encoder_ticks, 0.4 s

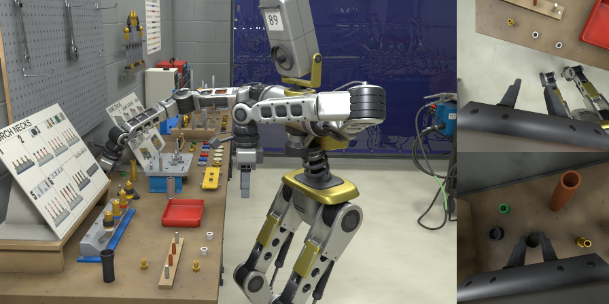R joints 85 44 -110 57 -100 51 50, 623 -421 18, 38 -20 -91, -47 -88 0, 28. L joints 126 54 -121 119 -72 80 30, 375 223 183, 0 0 -100, -46 -89 0, 47. Torso joints 378. Base. Camera 940 1171 618, -46 -84 -29, -88 47 1
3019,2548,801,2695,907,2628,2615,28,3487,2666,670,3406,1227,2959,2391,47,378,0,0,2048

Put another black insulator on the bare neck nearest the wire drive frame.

3068,2577,801,2769,889,2676,2648,19,3487,2667,670,3406,1227,2959,2391,47,378,0,0,2048
